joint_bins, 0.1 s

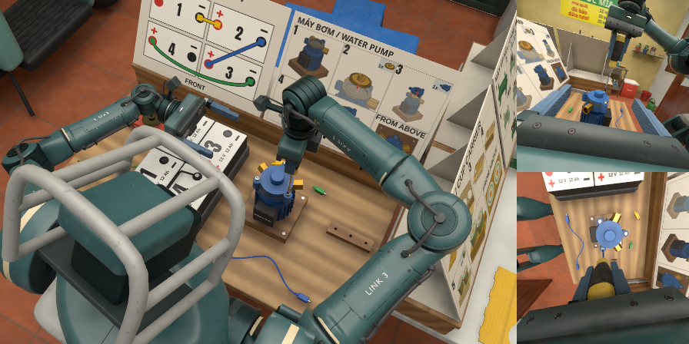R joints 116 24 -100 96 -67 88 152, 436 -61 309, 1 1 -100, 99 13 1, 29. L joints 38 50 -42 92 -32 63 -85, 464 130 244, 0 -100 -1, -100 0 1, 110. Torso joints 357. Base. Camera -98 -231 1163, 48 22 -85, 47 -88 3

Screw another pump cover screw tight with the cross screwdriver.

128 127 128 127 129 128 131 0 128 128 128 128 128 128 128 254 128 128 128 128
